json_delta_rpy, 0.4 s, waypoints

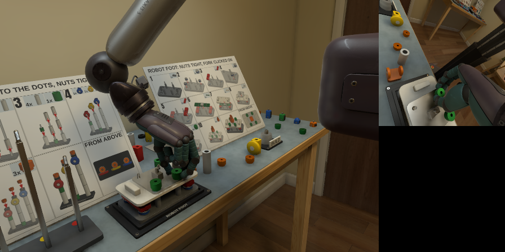R 431 99 76, 1 -1 -100, -79 -61 0, 15, tips 17 30 124, 24 58 125, 7 63 126, -10 40 63, -21 40 57. Base. Camera 53 396 329, 71 -63 -31, -68 -73 -6

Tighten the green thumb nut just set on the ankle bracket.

{"arm": {"position": {"x": -0.9, "y": 3.1, "z": -0.6}, "rotation": {"roll": 0.7, "pitch": 0.3, "yaw": -23.0}, "grip": 0.00, "thumb": {"thumb_x": 0.0, "thumb_y": 6.9, "thumb_z": -1.0}, "index": {"index_x": -1.0, "index_y": -2.4, "index_z": -0.4}, "middle": {"middle_x": -0.3, "middle_y": -3.7, "middle_z": -1.1}, "ring": {"ring_x": 0.0, "ring_y": 0.2, "ring_z": -1.1}, "little": {"little_x": 0.2, "little_y": -0.1, "little_z": -1.1}}, "base": {"forward": 0.1, "left": 0.2, "turn_left": 0.0}}
